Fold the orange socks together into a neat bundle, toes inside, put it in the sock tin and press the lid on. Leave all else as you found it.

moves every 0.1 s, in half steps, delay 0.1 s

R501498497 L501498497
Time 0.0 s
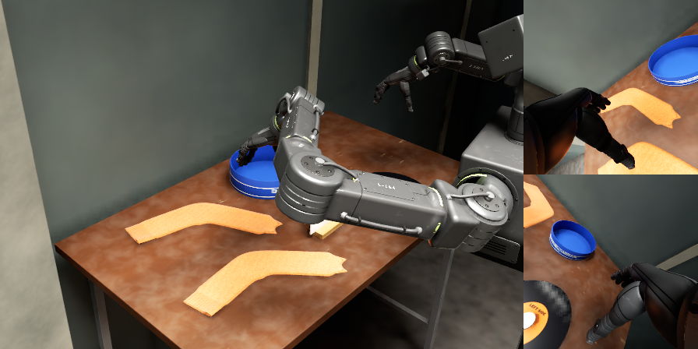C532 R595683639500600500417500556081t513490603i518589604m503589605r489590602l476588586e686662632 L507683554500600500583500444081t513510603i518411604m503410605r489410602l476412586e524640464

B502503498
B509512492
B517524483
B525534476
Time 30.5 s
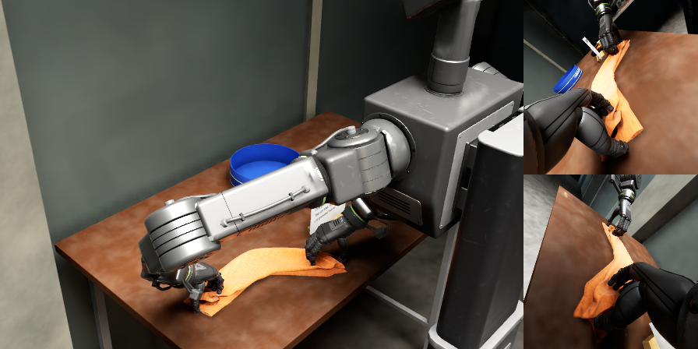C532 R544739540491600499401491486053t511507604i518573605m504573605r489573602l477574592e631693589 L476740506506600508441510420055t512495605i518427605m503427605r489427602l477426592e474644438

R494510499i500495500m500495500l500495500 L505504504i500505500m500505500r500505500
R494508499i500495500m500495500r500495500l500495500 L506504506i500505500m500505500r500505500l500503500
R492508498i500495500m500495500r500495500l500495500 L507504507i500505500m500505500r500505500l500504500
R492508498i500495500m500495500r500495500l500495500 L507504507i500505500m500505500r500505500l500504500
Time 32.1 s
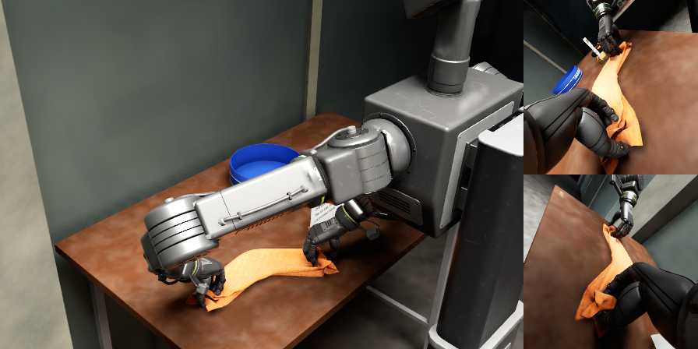C532 R539739539491600499401490487023t511513604i518547606m504548606r489545602l476548592e626694588 L479740510506599508441510420034t512497604i518452606m503450605r489453603l477448592e474645441

R493506500t501508500i500494499m500494499r500495500l500494500 L506506506i500505500m500503501r500506500l500506500
R493506500t501508500m500495500r500495500l501494500 L506506506i500506499m500504500r500506499l500506500
R493506500t501509500i500496499m500495500 L506506506i500505498m500504500l500506500
R492506498t501510500m500495500 L506506506i500504499m500503501l501506499
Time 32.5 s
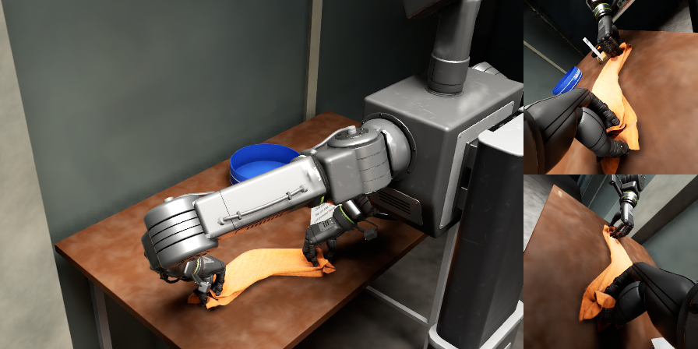C532 R538739538490600499401490487011t511518605i518541605m504542605r489540603l477541592e625695588 L480740511506599508441510420027t512497604i518459605m504456604r489460602l476455592e473645441

R492506498t501506500i499500500m500499500 L505506504m500503501r500501500
Rt502519495i499494498m500496498 L504506502m500503501
Rt504533488i498486494m501492496 Lm500503501
Rt505539481i498481490m501490494 Lt501476498i499506497m500501499
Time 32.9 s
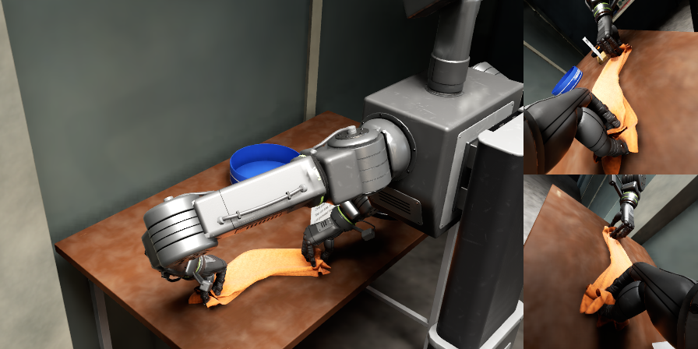C532 R536739538490599499401490487003t512524605i518540605m503540605r489538603l477540592e624695587 L480740512506599508441510420022t512496604i518462604m504460604r489462602l477460591e473645442

R500504500t505538481i497481489m502489494 Lt503462492i498512493m500504497
Lt504455484i497516490m501508495
Ri497480489 Lt504464485m501509496
Rt505538481 Lm501508497
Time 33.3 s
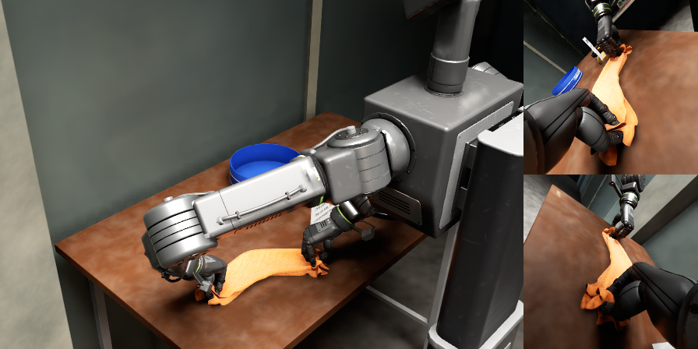C532 R536739538490599499401490487002t512525604i518540605m502539605r489538603l477540592e624695587 L480740512506599509441510420003t512480603i517465603m503463603r489462602l477460591e473646442

Rt505538480 Lt505466485m501509497
Rt505539480 L503506498t501488499i500497501m500498501
Lt503474493i499505498m500502499
Lt505462484i498512493m500506496
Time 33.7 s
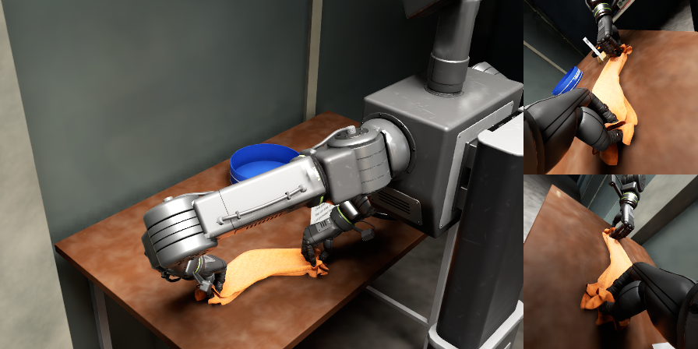C532 R536739538490599499401490487002t512525605i518540605m502539605r489538603l477540592e624695587 L480740512506599509441510420004t512479604i518463604m504463604r489462602l477460591e473646442

R498500501 Lt505459481i498516491m501509496
R493480500
R479460501499498498500 Lm500510495
R458442505501490494500 Lt505460480i498517490
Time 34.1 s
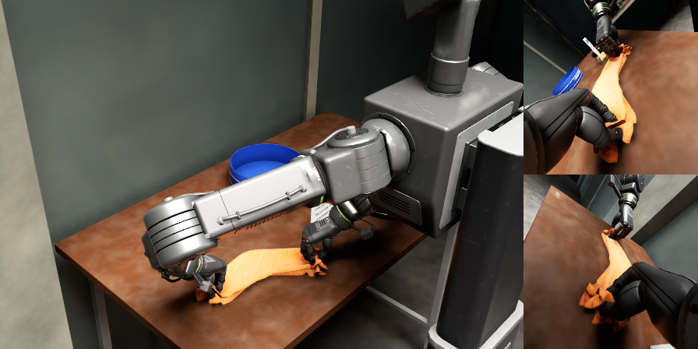C532 R535737538490599499401490487002t512525605i518540605m502540606r489538603l477540592e623695587 L480740512506599509441510420002t512477605i517462604m503462604r489462602l477460591e473646442

R438436506503482489500 Li498518490
R419440506503472486500 Lm501510495
R407456499503468486500
R403488487504466491500 Lt505459480
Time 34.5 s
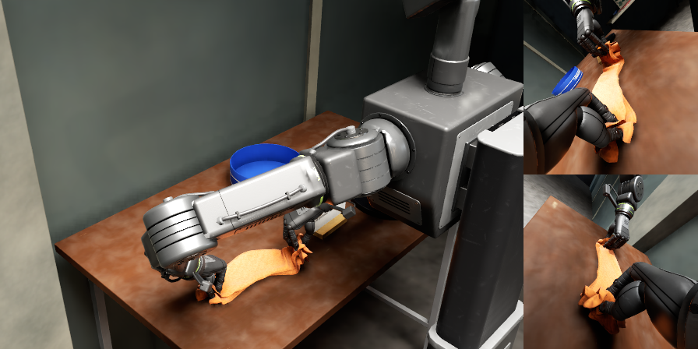C532 R523727539497600499403497474002t513526605i518540605m502540606r489538603l477540592e609692591 L480740512506599509441510420002t512477605i517462604m504462604r489462602l477460591e473645442

R408518477501468494500
R426538475499474498500 Li497518489
R447544479498482501500e450492477
R467544485 Lt505459479
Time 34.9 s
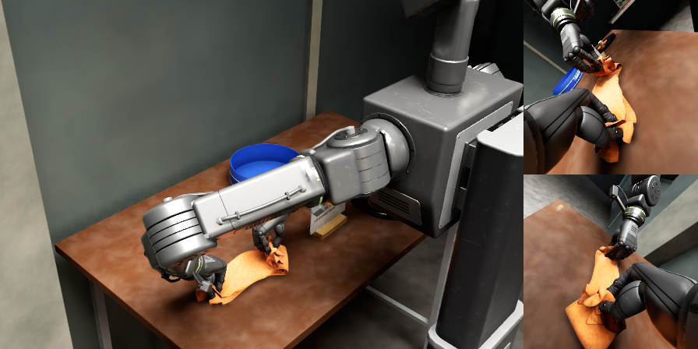C532 R508730535501600500410501457002t513526605i518540605m502540606r489538603l477540592e590687590 L480740512506599509441511420002t512477605i518462604m503462604r489462602l477460591e473645442

R481540493
R493526497501500502500
R499512498
hold
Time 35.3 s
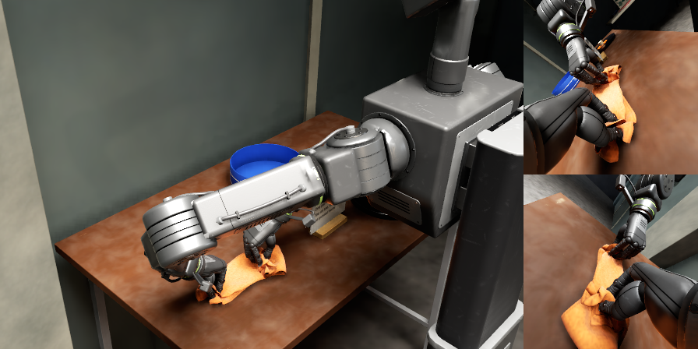C532 R504736534500600500411500454001t513526605i518540605m502540606r489538603l477540592e586687586 L480740512506599509441510420002t512477605i518462604m503462604r489462602l477460591e473645442

hold
hold
hold
hold
hold
R500502500
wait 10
R500498500498500504500t504536483i497482490m502491495r500502500l499501500
R499498498495500508500t501521492i499499498m501503498r500507500l497509501
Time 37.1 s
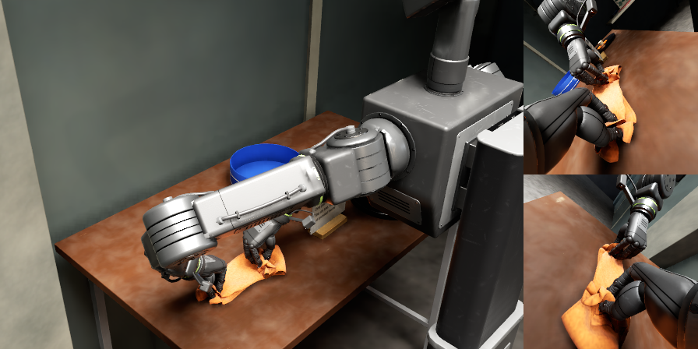C532 R504737534500600500411500455001t513526605i518540605m502540606r489538603l477540592e586688586 L480740512506599509441510420002t512477605i518462604m503462604r489462602l477460591e473645442

R493496497492500514500t499498499i500514501m500516500r500519501l498519501
R490496495492500517500t499487500i500520500m500520499r500525501l501523500
R487494494490500518500t499483501i499517499m500516499r500516499l502516499
R487492494492500517500t500485500i500512499m500511499r501507499
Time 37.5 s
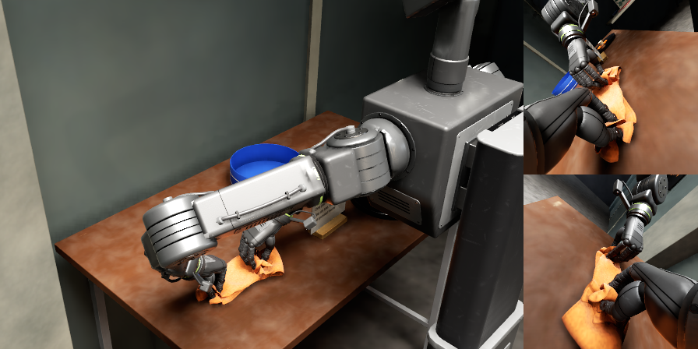C532 R503736533495600497411494455009t513528604i518550606m503550606r489551603l475553593e588689586 L480740512506599509441510420002t512477605i518462604m503462604r489462602l477460591e473645442

R490486495492500514500t500490499i500504500m500504500r501502499l501503499
R492476495495500510500
R499454498498500504500t500500501r500501500l500501500
R505438504502500499500t500504501
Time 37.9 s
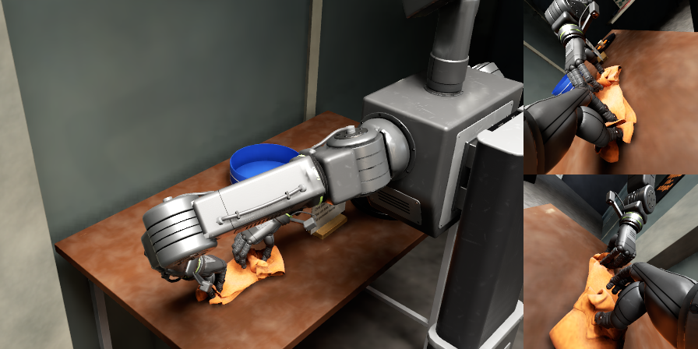C532 R500734532484598492412482455041t513510604i518564605m503564605r490563602l477565592e590690586 L480740512506599509441510420002t512477605i518462604m503462604r489462602l477460591e473645442

R510442524503500493500t500505501
R514458545503500493500t500504500 L503504501
R520462570504500491500 L505488504
R524458588505500490500 L511468510500502500500
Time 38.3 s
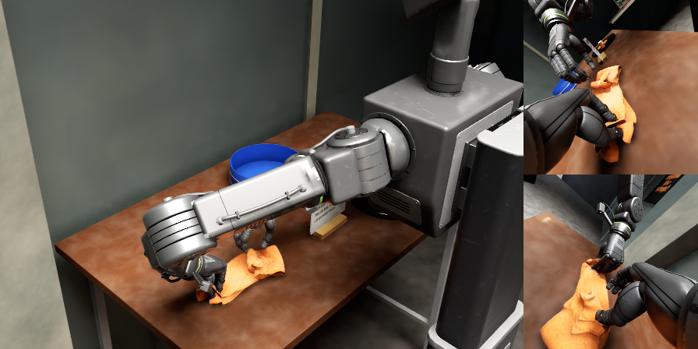C532 R501724535486599493412485455037t513514605i518564605m503564605r490564602l477566592e590686590 L480739512506599509441511420002t512477605i518462604m503462604r489462602l477460591e473645442

R527452604507500489500 L523446526497508502500t505459479
R527450608506500487500 L534432540496514505500
R525450609506500487500 L542426556493520507500
R521454602506500487500 L547428565491524508500
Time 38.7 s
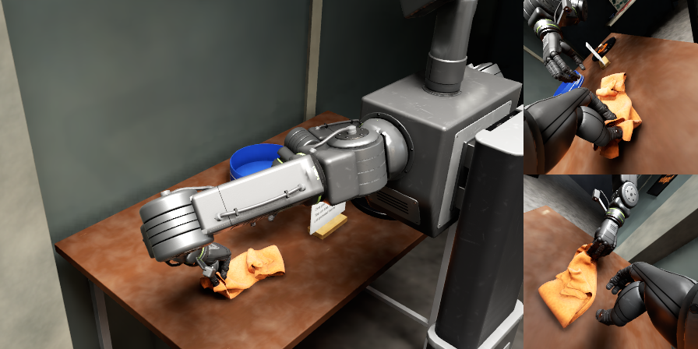C532 R505716553493600497411492455036t513515605i518564605m503564605r490564602l477566592e594678601 L483732516505600507437509423002t513476605i518461604m503461605r489462602l477460591e473641442

R518462585 L558442570491530508500
R513472563503500493500 L570466567493536507500
R509482534502500496500 L578500557496538505500
L578530546499538503500
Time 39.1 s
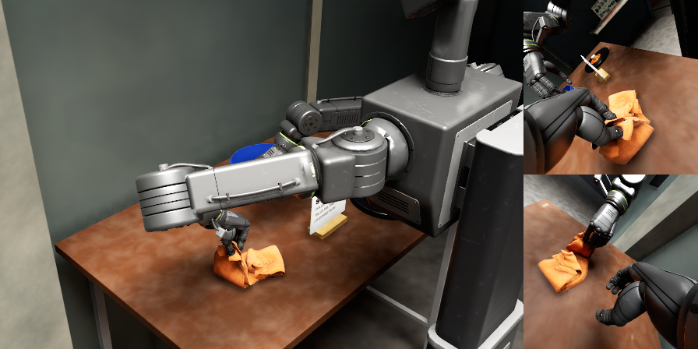C532 R509709569499600499411499455036t513515605i518564605m503564605r490564602l477566592e599670608 L493721528501600501424501435002t513476605i518461604m503462605r489462602l477460591e468637453

L567546532500530500500
L552550519500520500500
R502500499 L536544508500510500500
L523536502
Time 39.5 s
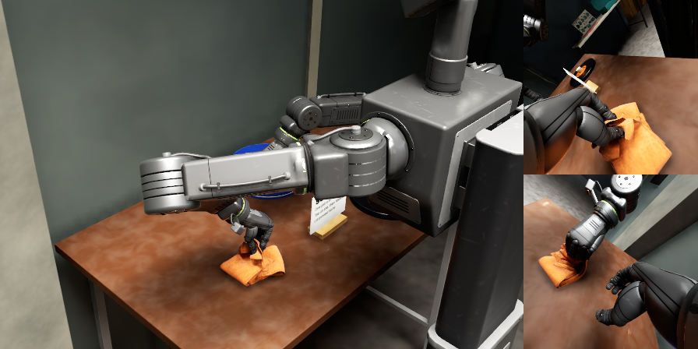C532 R509708571500600500411500455036t513515605i518564605m503564605r490564602l477566592e599669609 L505728535500600500413500451002t514475605i518461604m503462605r489462602l477460591e467642467

L513522499
hold
hold
hold
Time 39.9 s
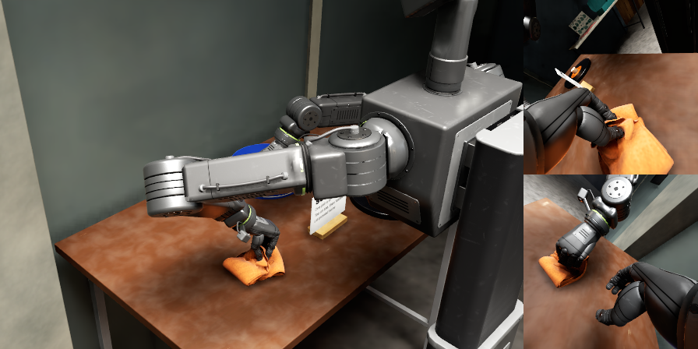C532 R509708571500600500411500455036t513515605i518564605m503564605r490564602l477566592e599669609 L508733535500600500412500452002t514475605i518461604m503462605r489462602l477460591e467645470

hold
hold
L502500499
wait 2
L507502500t503463482i497516491m501507495r500497501l499498501e499498510
Re498494504 L512502504t501481493i500497500m500492500r499491501l497490502e500498514
L518500510t499505499i501479502m500477501r499475501l498477502e499496522
L523496514t499515500i500477501m499474501r499474500l500476500
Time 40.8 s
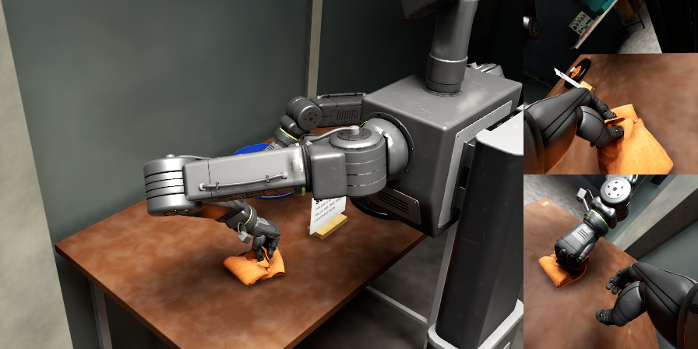C532 R509708571500600500411500455036t513515605i518564605m503564605r490564602l477566592e599669609 L508733535500600500412500452003t514474605i518459605m504459605r489458603l476457592e467644471

L528494515t499520501i498477499m500480499r501482499
L534492517i499488499r502492499
L537490517t500504500i499496499m500497499r501497499l501495499
L538486516e502500527
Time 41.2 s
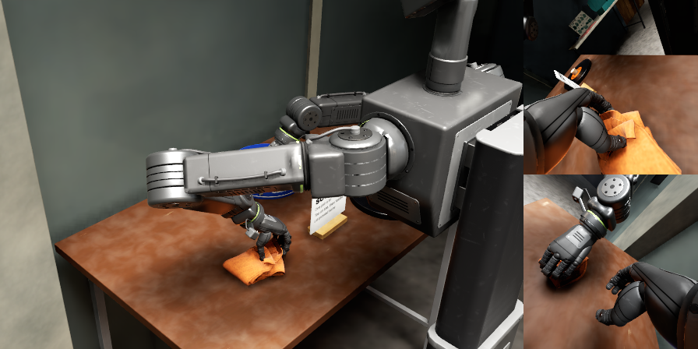C532 R509708571500600500411500455036t513515605i518564605m503564605r490564602l477566592e599668609 L513733538500600500412500452045t513489605i517432606m503433605r489433602l476434593e467644476

L536478516e501502513
L529468513e501496509
L516450507e496476498
L503434498
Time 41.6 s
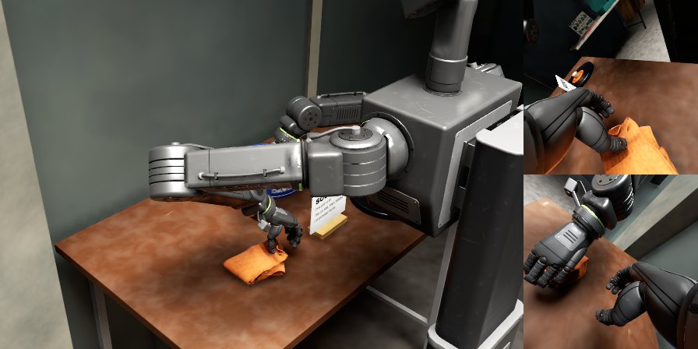C532 R509708571500600500411500455036t513515605i518564605m503564605r490564602l477566592e599668609 L519729541500600500412500452045t513489605i517433605m503432605r489432602l476430592e468643479

L492432491
L484438482
L462452462
L440462441
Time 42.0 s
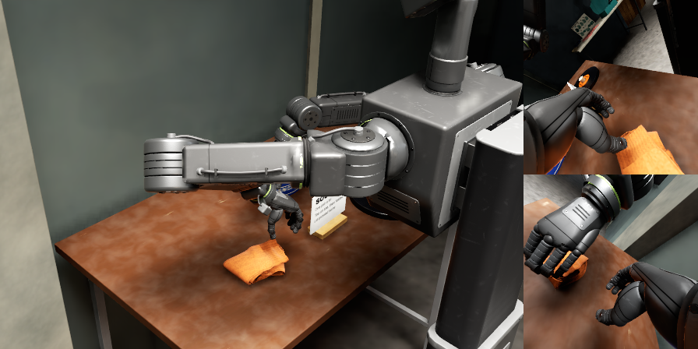C532 R509708571500600500411500455036t513515605i518564605m503564605r490564602l477566592e599668609 L518718540500600501412500452045t513489605i517433605m503432605r489432602l476430592e466636475

L423474425
R501500494 L416482418e517494391
R500506474500506500500 L414488415e522490399
R501514448500512500500 L415490416
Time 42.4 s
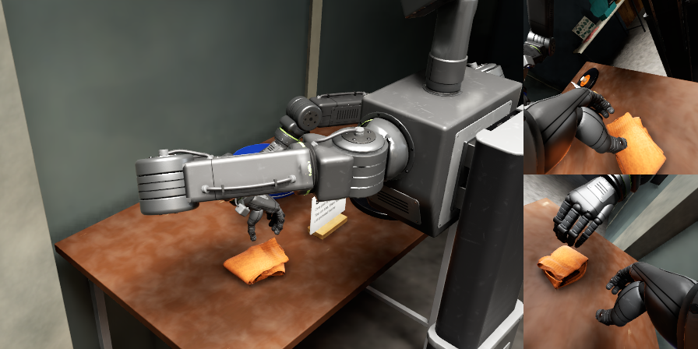C532 R509708571500600500411500455036t513515605i518564605m503564605r490564602l477566592e599668609 L505712528500600501412500452045t513489605i517433605m503432605r489432602l476430592e468635455

R498524417500518500500 L416488418
R496530394500524500500 L419488419
R494532384500526500500 L423490421
R495532386501526502500 L426492426
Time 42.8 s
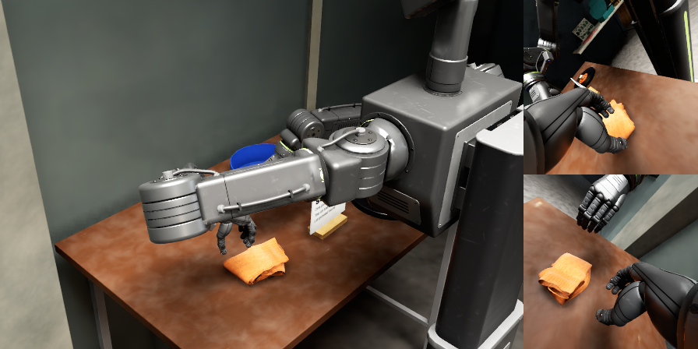C532 R508712558501600500407501464036t513515605i518564605m503564605r490564602l477566592e594674604 L489710513500600501412501452045t513489605i517433605m503432605r489432602l476430592e473634438

R496526406501522502500 L438494442
R499520430499516503500 L455494457
R500510462498510501500 L475496478
hold
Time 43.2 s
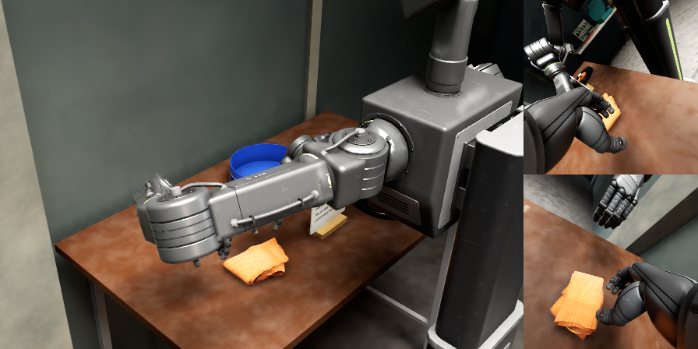C532 R507717540500600500402500478036t513515605i518564605m503564605r490564602l477566592e588683593 L477709502500600501412501452045t513489605i517433605m503432605r489432602l476430592e477634431

R503500498
hold
hold
hold
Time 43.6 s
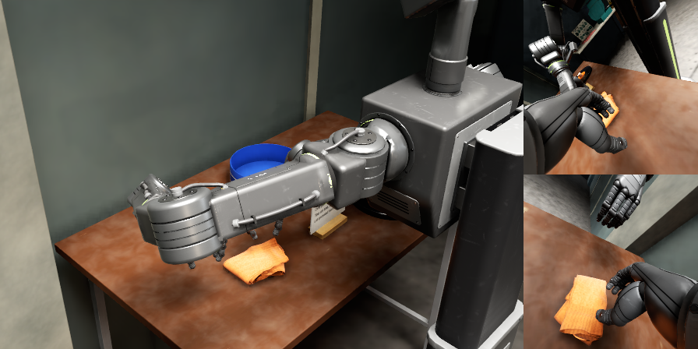C532 R507718538500600500402500480036t513515605i518564605m503564605r490564602l477566592e587684592 L476708501500600500412500452045t513489605i517433605m503432605r489432602l476430592e478634430

hold
hold
R503498501
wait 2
Rt500499500i500503500m500501500
Rt500488501i500515499m500508500r500504500l500501500
Rt498472497i500527495m500522498r500513500l499508499
Rt500462489i500534489m500536491r500530495l498523493
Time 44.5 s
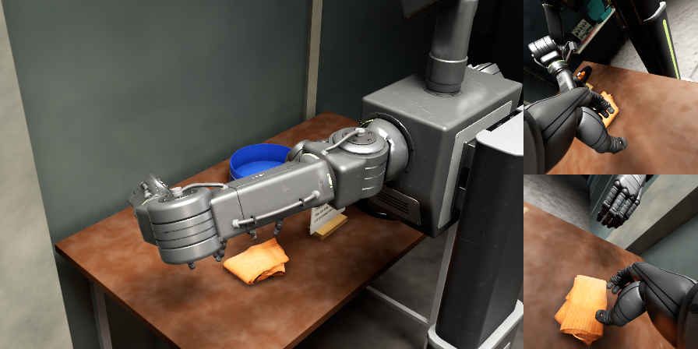C532 R507718538500600500402500480043t513512605i518569605m503566605r490565602l477566592e587684592 L476709501500600500412500452045t513489605i517433605m503432605r489432602l476430592e478634430

Rt499469486i500529487m500534488r500539487l498529487
Rt501480487i500520489m500521491r500529488l498526483
Rm500512493r500515492l500515487
Rt501496496r500507495
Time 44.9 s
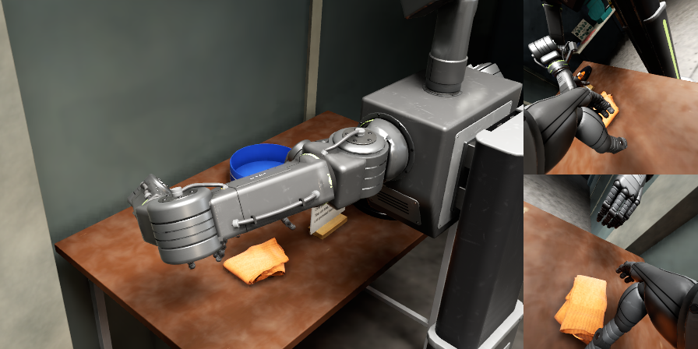C532 R507718538500600500402500480081t512474595i518604594m503602596r490600595l474593583e587684592 L476709501500600500412500452045t513489605i517433605m503432605r489432602l476430592e478634430

Rl500504496
R500508493500496500500t500500499l499503496
R496528482500490500500l499503496
R492552472500484500500
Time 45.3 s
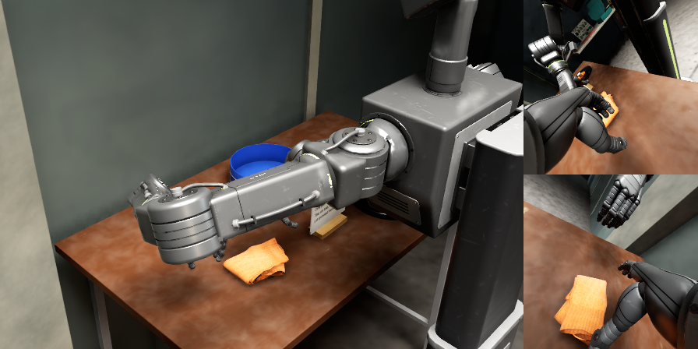C532 R507718538500600500402500479081t513469589i518610590m503610591r489611588l474604572e587684592 L476709501500600500412500452045t513489605i517433605m503432605r489432602l476430592e478634430

R491572470501482502500
R492578476501484502500
R497572488
R501560497
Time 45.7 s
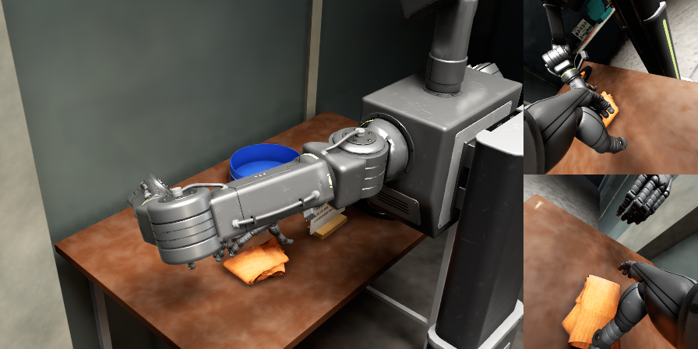C532 R505730533500600500405501469081t513469589i518610590m503610591r489611588l474605569e586687587 L476709501500600500412500452045t513489605i517433605m503432605r489432602l476430592e478634430

R503550501
R503538501
hold
hold
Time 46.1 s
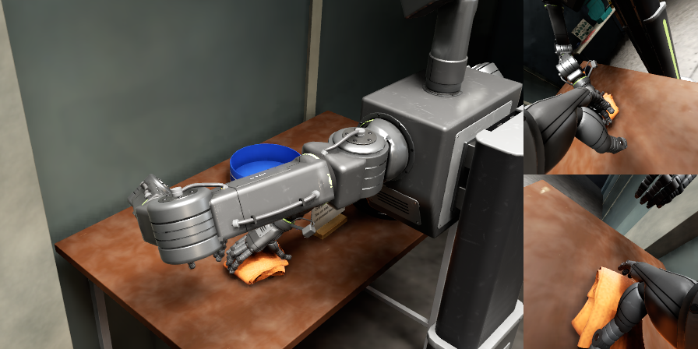C532 R505740533500600500405500468081t513469589i518610590m503610591r489611588l474605569e587689585 L476709501500600500412500452045t513489605i517433605m503432605r489432602l476430592e478634430

R503500501
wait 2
R502498499t500505505i500493505m500494504r500495505l502496505
R500496500t500510509i500488509m500489509r500489509l503491510
R500494500t500511509i500487509m500488509r500488509
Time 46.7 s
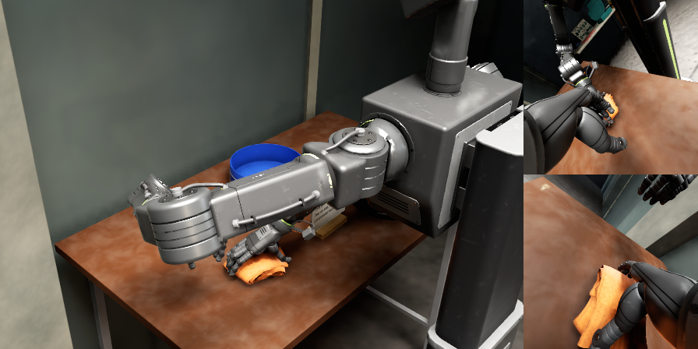C532 R505741533500600500405500468081t513470590i518609591m503609592r489610589l474605570e587690584 L476709501500600500412500452045t513489605i517433605m503432605r489432602l476430592e478634430

R501492502i500488508m500488508r500487508l501490509
R501494502t500505503i500488507m500487507r500487507l500489508
R501496502t500504502i500488505m500488504r500487504l500490507
Rt500505503i500487503m500488502r500488502l500491506
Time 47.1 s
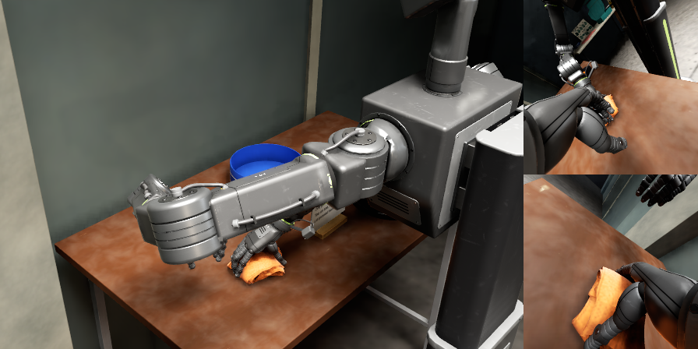C532 R504740533500600500405500468081t513481599i518593602m503594603r490594600l476592583e587689584 L476709501500600500412500452045t513489605i517433605m503432605r489432602l476430592e478634430

R503498501t500507503i500490501m500489500r500489501l500493504
Rt500508503i500490500m500488500r500487500l501493503
Rt500511503i500488500m500488500r500488500l501491503
Rt500511502i500488500m500488500r500488500l500488502
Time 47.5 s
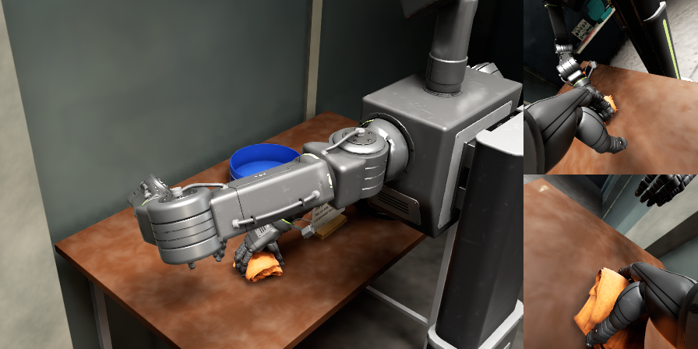C532 R504740533500600500405500468078t513488602i518578605m503578605r490578602l477581590e587689585 L476709501500600500412500452045t513489605i517433605m503432605r489432602l476430592e478634430

Ri500488500m500488500r500488500l499488501
Rt500511500i500490500m500489500r500489500l499491499
Rt500513500i500495500m500495500r500495500l500498499
Rt500513500i500497500m500496500r500497500l500497500
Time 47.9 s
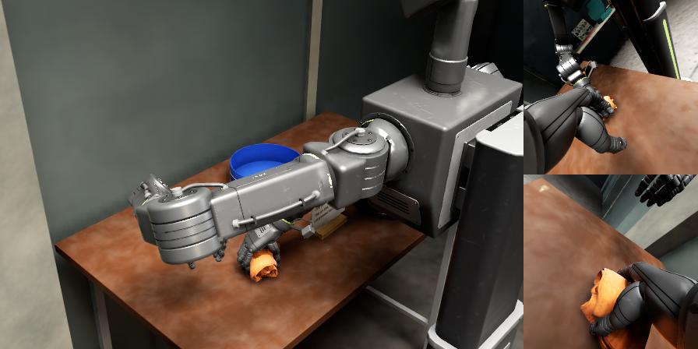C532 R504740533500600500405500468051t513499604i518563605m503563605r490563602l477565592e587689585 L476709501500600500412500452045t513489605i517433605m503432605r489432602l476430592e478634430

Rt500514500i500498500
Rt500502500m500499500r500497500l500496500
Rt501514498i500490498m500495499r500492500l500492500
Rt502527493i499483495m500491497l500492500
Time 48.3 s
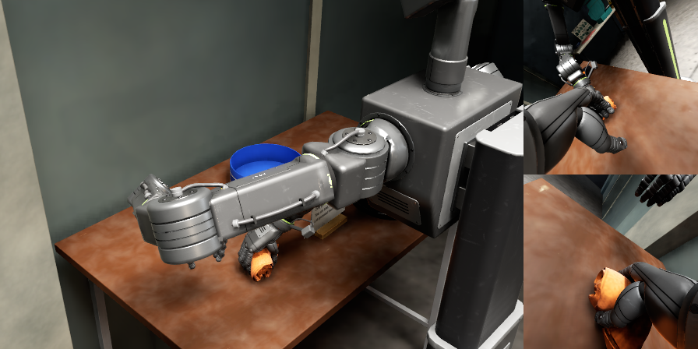C532 R504740533500600500405500468036t513512604i518560605m503560605r490560602l477562592e587689585 L476709501500600500412500452045t513489605i517433605m503432605r489432602l476430592e478634430

Rt503536487i499480493m501488496r500494500
Rt503525491i499485495m501491498r500494500l500494500
Rt502513496i500489497r500494500l500495500
Rt501506499i500491499m500496500r500494499l501495500
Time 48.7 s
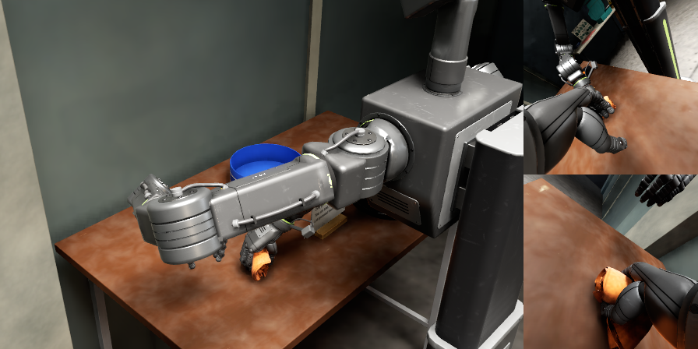C532 R504740533500600500405500468013t513527602i517552604m504552603r490553603l476554592e587689585 L476709501500600500412500452045t513489605i517433605m503432605r489432602l476430592e478634430

Rt501505499i501492499r500494499l501496500
Rt500504500i500493499m499496500r500494499l500496500
Rt500503500i500494499l500496500
Rt500503500i500495499m500497500r500496499
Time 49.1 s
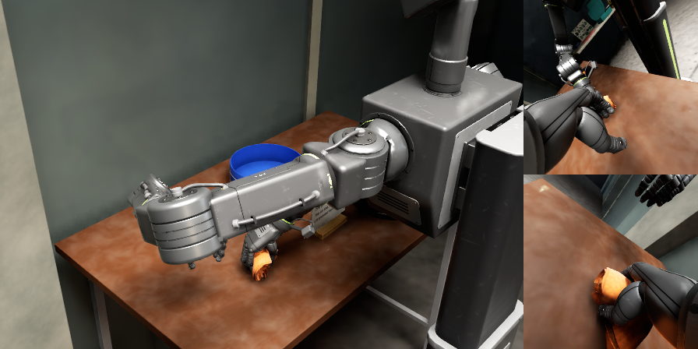C532 R504740533500600500405500468016t513522603i518551605m504551604r489548603l477548592e587689585 L476709501500600500412500452045t513489605i517433605m503432605r489432602l476430592e478634430

Rt500504500r500496499
Rl500499500
R503498501t500504500i500497500m500499500l500499500
R503484501e494490509
R501462502r501497500l500498499
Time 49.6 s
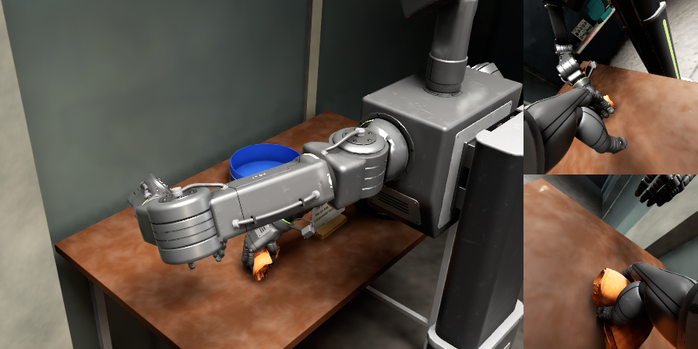C532 R504740533500600500405500468018t513518605i518550606m503549605r489545603l476545592e587689585 L476709501500600500412500452045t513489605i517433605m503432605r489432602l476430592e478634430

R501434509500502500500i500496499m500498500
R502412518500504500500r500496499
R502400537500508500500t499505499
R500398557500510500500l501499500
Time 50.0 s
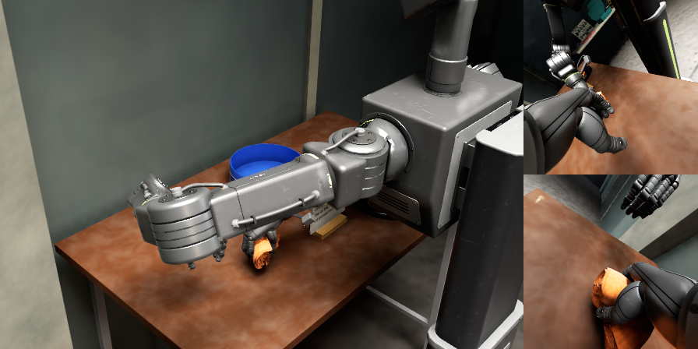C532 R504730535500600500405500469019t513518605i518550606m503548605r489544603l476544591e586686588 L476709501500600500412500452045t513489605i517433605m503432605r489432602l476430592e478634430

R503416581500514500500
R506442600500518500500
R508468615500522500500
R507484621499522498500e540470546
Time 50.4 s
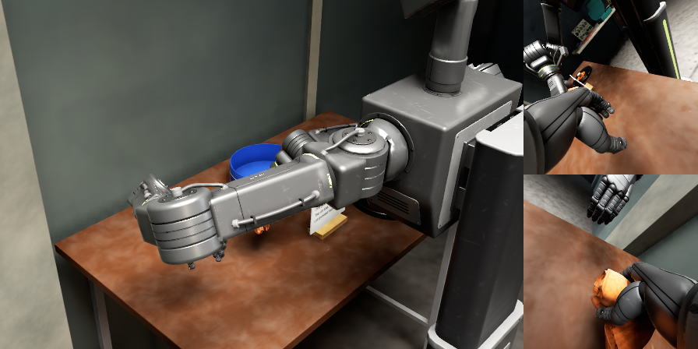C532 R504715545500600500403500475019t513517605i518549606m503548605r489543603l477543591e588679597 L476709501500600500412500452045t513489605i517433605m503432605r489432602l476430592e478634430

R506494623500522500500
R505498626502522499500
R505502626502522499500
R504502624500524500500
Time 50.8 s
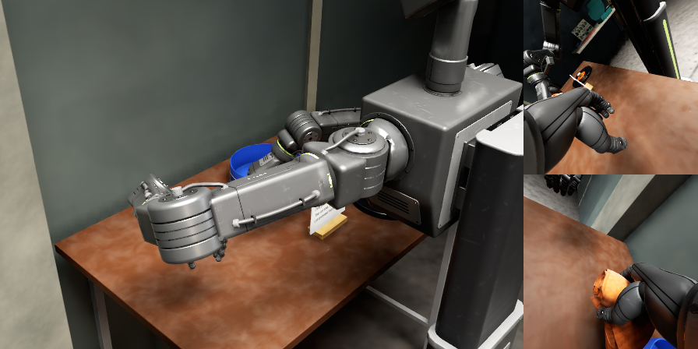C532 R505713570500600500400500491019t512517605i518549606m503548605r489543603l477543591e596675604 L476709501500600500412500452045t513489605i517433605m503432605r489432602l476430592e478634430

R506502623501524502500
R509502624501524502500
R510502626502522499500
R507500625502522499500
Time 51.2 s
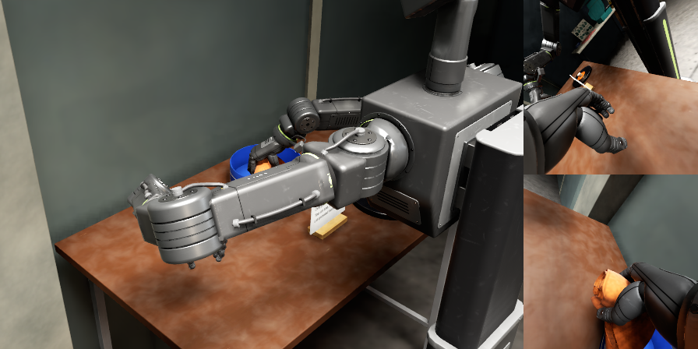C532 R506713593500600500400500505019t512517605i518549606m503548605r489543603l477543591e602671608 L476709501500600500412500452045t513489605i517433605m503432605r489432602l476430592e478634430

R508500627500522500500
R508498627501524502500
R509498624501524502500
R509496617503522501500e492478510
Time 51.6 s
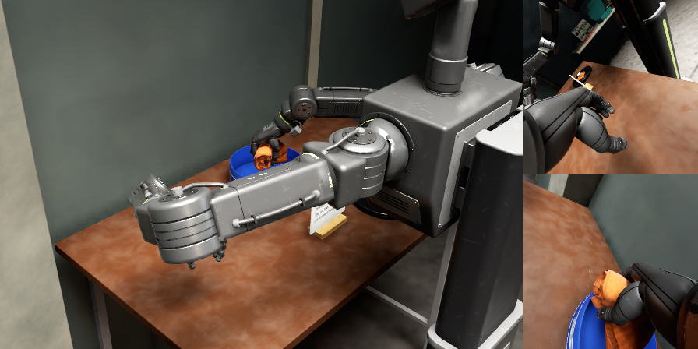C532 R507714616501600499402501519019t512517605i518549606m503548605r489543603l477543591e605668611 L476709501500600500412500452045t513489605i517433605m503432605r489432602l476430592e478634430

R505496596503518501500
R505496572503514501500
R503498543
hold
